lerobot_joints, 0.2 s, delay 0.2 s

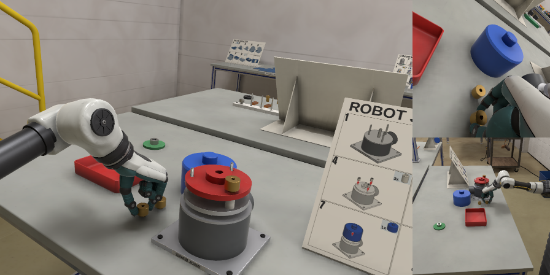R joints 8 45 101 31 -69 24, 485 -471 25, 0 0 -100, 96 -26 0, 8, tips 15 31 124, 15 63 125, 6 45 62, -10 43 56, -22 41 51. Torso joints 335. Base. Camera 79 -900 387, 77 54 -33, 60 -80 8
{"j1.pos": 8.3, "j2.pos": 45.1, "j3.pos": 101.2, "j4.pos": 31.5, "j5.pos": -69.4, "j6.pos": 24.4, "grip.pos": 9, "thumb_x.pos": 14.8, "thumb_y.pos": 30.8, "thumb_z.pos": 124.0, "index_x.pos": 15.3, "index_y.pos": 63.5, "index_z.pos": 124.9, "middle_x.pos": 6.1, "middle_y.pos": 44.8, "middle_z.pos": 62.3, "ring_x.pos": -10.2, "ring_y.pos": 42.8, "ring_z.pos": 56.1, "little_x.pos": -21.6, "little_y.pos": 41.5, "little_z.pos": 50.9, "t1.pos": 335.2, "forward.pos": 0.0, "left.pos": 0.0, "turn_left.pos": 0.0}

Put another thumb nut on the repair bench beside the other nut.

{"j1.pos": 8.4, "j2.pos": 44.5, "j3.pos": 100.3, "j4.pos": 31.1, "j5.pos": -68.7, "j6.pos": 23.7, "grip.pos": 0, "thumb_x.pos": 16.1, "thumb_y.pos": 43.6, "thumb_z.pos": 120.1, "index_x.pos": 16.9, "index_y.pos": 51.6, "index_z.pos": 121.7, "middle_x.pos": 6.1, "middle_y.pos": 44.9, "middle_z.pos": 62.3, "ring_x.pos": -10.6, "ring_y.pos": 42.4, "ring_z.pos": 55.7, "little_x.pos": -21.0, "little_y.pos": 41.0, "little_z.pos": 51.1, "t1.pos": 335.2, "forward.pos": -0.1, "left.pos": 0.1, "turn_left.pos": 0.0}
